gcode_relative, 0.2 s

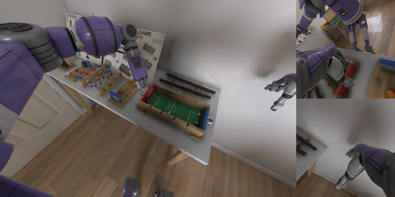R 539 -396 934, 0 0 -100, 96 -27 0, 96, tips 15 -12 123, 21 106 124, 4 106 125, -13 107 122. L 502 149 890, 2 -3 -100, 79 61 0, 51, tips 15 -2 125, 15 -91 125, 7 -43 74, -10 -40 66. Base. Head 14 52. Camera 179 18 1237, 60 15 -78, 25 -97 0

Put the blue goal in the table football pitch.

T2 G91 G1 X-3.0 Y8.0 Z0.0 A0.1 B0.4 C8.2 S46.3
T2 M100 (thumb) 0.0 -2.9 0.0
T2 M100 (index) 0.0 1.6 0.0
